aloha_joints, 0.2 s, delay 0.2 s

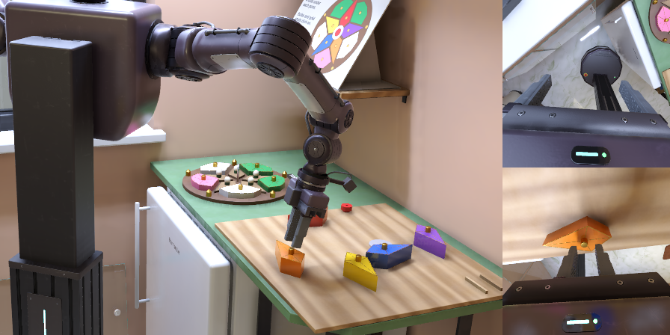R joints 70 134 -108 123 -66 4 -51, 67 -470 82, -15 20 -97, -81 -59 0, 28. L joints -9 139 43 124 -76 53 154, 358 216 415, 0 0 -100, 0 -100 0, 110. Torso joints 843. Base. Camera -1447 -763 755, 92 24 -32, 27 -96 5
[-0.156, 2.429, 0.746, 2.157, -1.328, 0.931, 2.690, 1.00, 1.216, 2.335, -1.889, 2.141, -1.146, 0.073, -0.891, 0.26, 0.843, 0.000, 0.000, 0.000]

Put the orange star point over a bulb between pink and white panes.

[-0.157, 2.429, 0.746, 2.157, -1.328, 0.931, 2.690, 1.00, 1.219, 2.326, -1.902, 2.140, -1.136, 0.065, -0.885, 0.26, 0.843, 0.000, 0.000, 0.000]
